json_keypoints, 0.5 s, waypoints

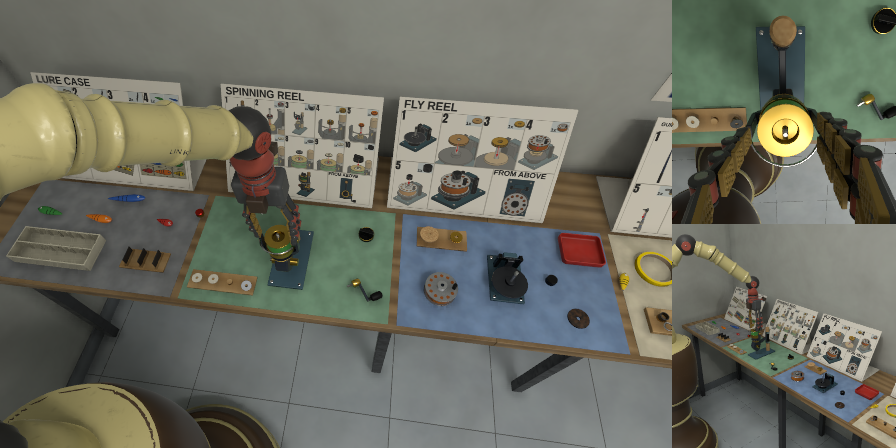R 418 -402 207, -2 -2 -100, -27 -96 3, 68. Base. Camera -58 -470 932, 54 -7 -84, -17 -99 -2
{"arm": {"points": [420.2, -398.8, 326.7, 429.7, -359.4, 205.5, 405.6, -443.8, 208.0]}, "base": [0.0, 0.0, 0.000]}

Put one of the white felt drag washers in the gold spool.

{"arm": {"points": [440.8, -297.8, 320.2, 419.3, -304.0, 198.1, 429.8, -364.4, 216.0]}, "base": [0.0, -0.1, 0.000]}
